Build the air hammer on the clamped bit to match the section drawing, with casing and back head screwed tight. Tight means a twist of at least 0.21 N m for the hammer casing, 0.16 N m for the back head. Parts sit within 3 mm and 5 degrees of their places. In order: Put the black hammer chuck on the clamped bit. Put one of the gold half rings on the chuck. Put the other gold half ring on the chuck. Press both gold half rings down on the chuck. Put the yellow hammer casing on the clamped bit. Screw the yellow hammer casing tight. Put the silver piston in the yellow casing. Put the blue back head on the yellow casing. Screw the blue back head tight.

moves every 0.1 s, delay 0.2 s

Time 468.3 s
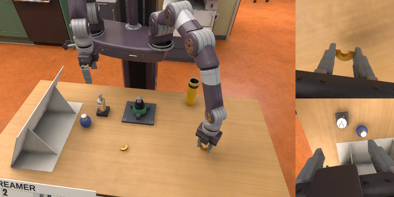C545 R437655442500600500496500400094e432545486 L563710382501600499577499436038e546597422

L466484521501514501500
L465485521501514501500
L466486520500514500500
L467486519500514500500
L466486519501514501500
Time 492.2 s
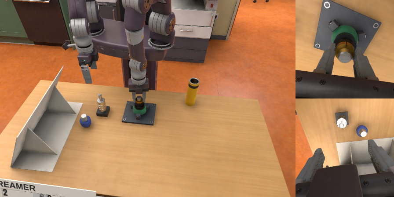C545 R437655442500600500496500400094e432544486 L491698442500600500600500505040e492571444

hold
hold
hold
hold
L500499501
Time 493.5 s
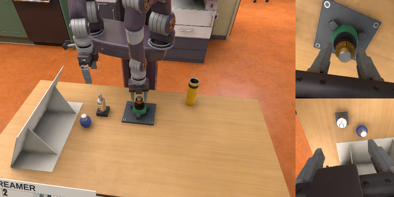C545 R437655442500600500496500400094e432544486 L491698442500600500600500505052e492570444

hold
Re499506506 L500495501
L500489502
Re500504504 L500482502500498500500e503484506
Re500501500 L500477500500496500500e502479504
Re500502500 L502475498500490500500e508477507
L505474496500484500504
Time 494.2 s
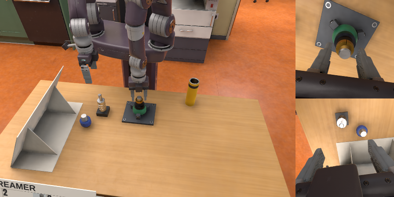C545 R437655442500600500496500400094e431546487 L491691442500600500600500507052e494564447

L512475493500481500500
L518478490500481500500
L523483488500481500500
L525488486501480499505
L525489485501480499500
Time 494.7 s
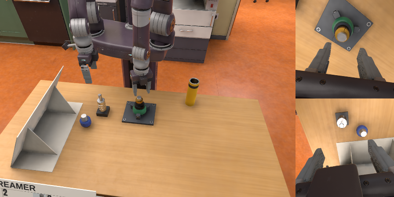C545 R437655442500600500496500400094e431546488 L496680438499600499594501535056e504553451

L525488486500480499500
L527489488499480499500
L529490492500480499504
L530492496500481499500
L530493500500481499503
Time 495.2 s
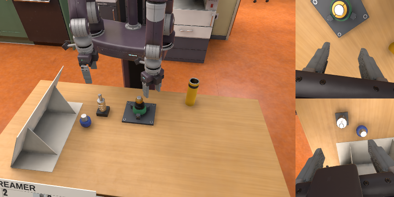C545 R437655442500600500496500400094e431546488 L510674431500600500575500566065e514550452

L530495502500480499500
L530495504500480499500
L530496506500480499500
L531496507500480499504
L531495506500481499500
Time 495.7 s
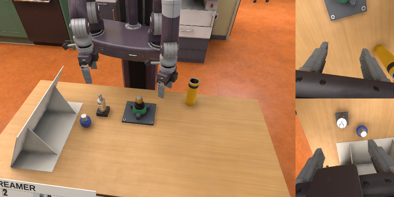C545 R437655442500600500496500400094e431546488 L527671432499600500544500590068e523548455

L531494505500481499500
L531495506500480499500
L531497507500480499505
L530498511500480498500
L528499516500480498500
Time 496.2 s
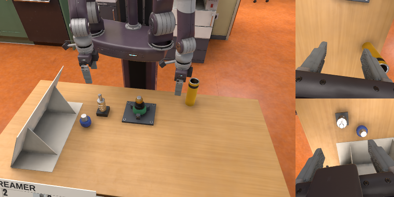C545 R437655442500600500496500400094e431546488 L543669435499600500511500599077e532547459

L524500521500480499500
L520501525501480499503
L516502527501480499500
L514503528501481499500
L513502528500481499500
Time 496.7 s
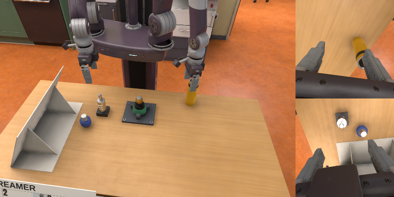C545 R437655442500600500496500400094e431546488 L554669444500600500478500598080e538547464

L513502528500480499500
L513503528501480499500
L513505526501482499500
L509509520501487500500
L505513513501493500500
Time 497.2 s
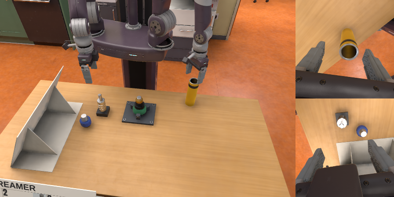C545 R437655442500600500496500400094e431546488 L561671458500600500446500584080e544548470

L502513507
L501510503500500499500
L500505501
hold
L499499501
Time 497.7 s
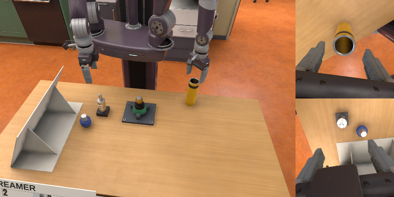C545 R437655442500600500496500400094e431546488 L563677462500600500438500579080e550552470

hold
L499500501
R499505501e500503498 L499505500e505505497
R499512501e500507493 L500511500e510510495
R500511500e500507494 L500510500e507510496
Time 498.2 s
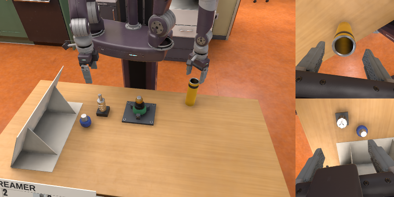C545 R437656442500600500496500400094e431547487 L563678462500600500439500579080e550552469

R500506500e500505498 L499506500e502506499
R499503500e500504501 L498503501e499504500
R498503501e499504501 L499503502e499504501
R499504501e500504500 L499503501e500505500
Re500504500 L499503500e500504500
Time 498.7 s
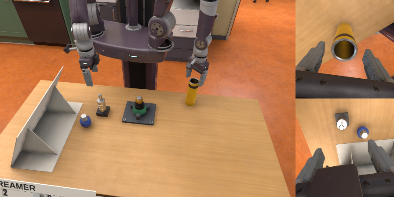C545 R437660442500600500496500400094e432550486 L563682462500600500439500579080e552556468

R500503500e500504500 L499503500e500504500
R499504500e500504499 L500504501e501505500
R499504501e500504499 L500503501e501504500
R499503501e499503500 L499502500e500503500
R499502500e500503501 L499502500e499503500
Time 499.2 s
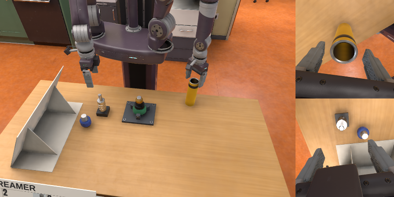C545 R437662442500600500496500400094e432552486 L563684462500600500439500579080e552558468

R499503500e500504500 L499503501e500504500
R499503500e500504500 L499503501e500504500
R499504501e500504500 L499503500e500504500
R499504501e500504500 L499503500e500504500
R499503501e500504500 L499503501e500504500
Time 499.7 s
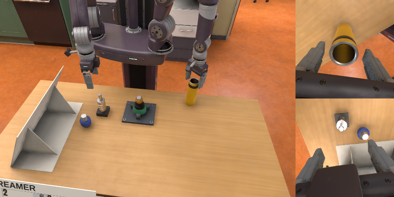C545 R437664442500600500496500400094e432554486 L563686462500600500439500579080e552560468

R499503500e500503500 L499503501e500504500
R500503500e500504500 L500503500e500504500
R500503501e500504500 L500503500e499504500
R499504501e500504500 L499503501e500504500
Re499504500 L499503501e500504500
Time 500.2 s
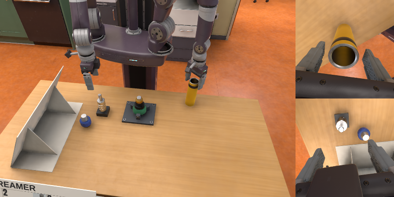C545 R437666442500600500496500400094e432555486 L563688462500600500439500579080e552562468

R499503500e500504500 L499503500e500504500
R499503500e500504500 L499503500e500504500
Re500503501 Le499502501
Re499502502 Le498501502
R500500501e500502502 Le497501502
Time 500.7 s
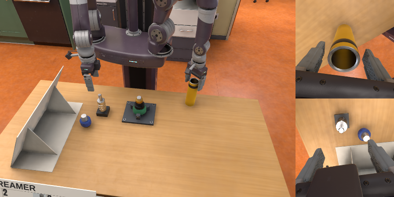C545 R437668442500600500496500400094e432557486 L563690462500600500439500579080e552564468

Re500502502 Le497501502
Re499502502 Le498501501
hold
hold
L501500500500500500488
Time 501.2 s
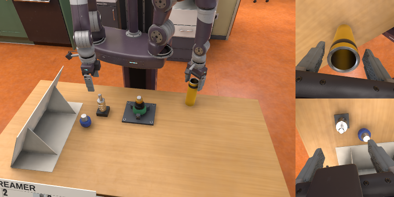C545 R437668442500600500496500400094e431558487 L563690462500600500439500579080e551564469

L501501499500500500480
L500502499
hold
L500500500
L500500500500500500460
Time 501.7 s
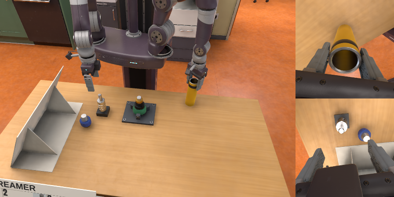C545 R437668442500600500496500400094e431558487 L563690462500600500439500579060e552565468

L499500501500500500460
L499500500500500500490
L500500500500500500490
L500500500500500500490
hold
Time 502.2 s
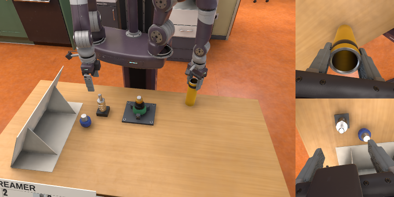C545 R437668442500600500496500400094e431558487 L564690462500600500439500579054e552565468

hold
hold
Re499505506 L499497500e491499504
L499494501
L499489501
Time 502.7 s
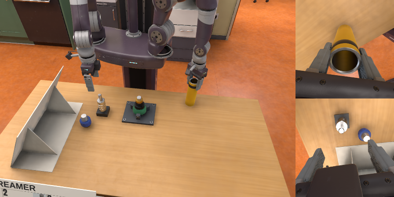C545 R438668442500600500496500400094e431559488 L564690462500600500438500579054e551565469

R498499501 L500486501
L499487501
L499486500
L499489500
L500493500500500499500
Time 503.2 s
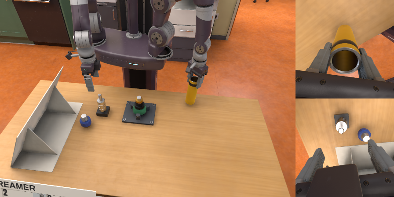C545 R437668442500600500496500400094e431560489 L563686462499600500439499579054e546562471

L499496501
hold
hold
hold
hold
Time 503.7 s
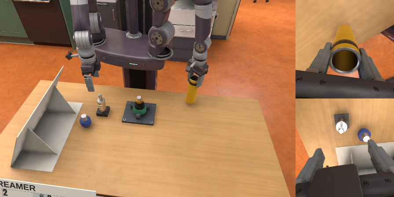C545 R437668442500600500496500400094e431560489 L563685462500600500438500579054e545561472

hold
L499497501
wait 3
L499490498
L498484496
L498477494
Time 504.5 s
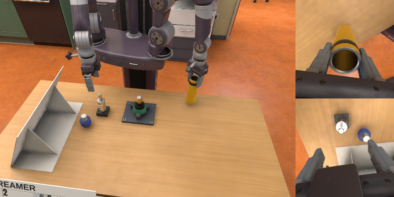C545 R437668442500600500496500400094e431560489 L563685462500600500438500579054e545561472

L496473492
L493471487
L488472483
L486474480
L485475478
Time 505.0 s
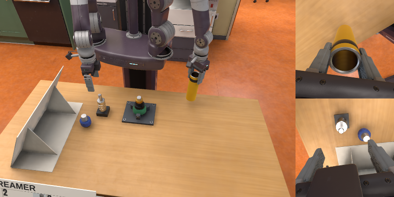C545 R437668442500600500496500400094e431560489 L560673456500600501438499579054e533554475

Re500501500 L484476476e486492502
L483477476e486492505
L482478477
L481478478
L478478480
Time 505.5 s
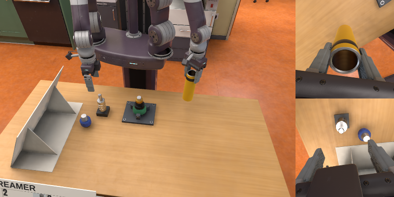C545 R437668442500600500496500400094e431560489 L552662444500600501438499579054e525551478

L475480483
L472482486
L470485488
L468487490
L466489493
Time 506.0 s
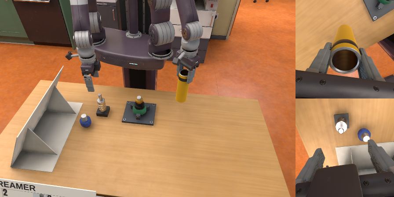C545 R437668442500600500496500400094e431560489 L539655435501600501438500579054e520549482

L464490495
L464490496
L464490497
L464491498
L464492502
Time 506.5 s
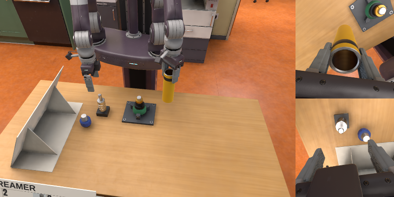C545 R437668442500600500496500400094e431560489 L523652432501600501439500579054e518549485

L464493505
L465495509
L465496511
L467497514
L469498515
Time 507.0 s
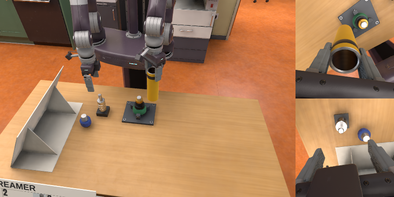C545 R437668442500600500496500400094e431560489 L504650434501600500439500579054e518549486

L474501515
L480503512500500501500
L488505508
L495506504
L498503503
